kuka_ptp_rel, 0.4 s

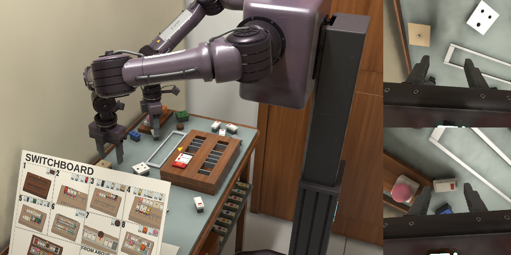R joints 85 15 -127 71 -52 7 -71, 522 -119 71, 0 0 -100, -66 75 0, 57. L joints 82 27 -110 76 -66 -2 47, 529 160 117, 0 0 -100, -100 5 0, 60. Torso joints 845. Base. Camera -171 1081 935, 35 -77 -53, -91 -40 -1

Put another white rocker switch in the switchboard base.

R: PTP_REL {A1 -1.99, A2 -0.72, A3 -0.60, A4 -2.27, A5 1.54, A6 -0.15, A7 -1.09}
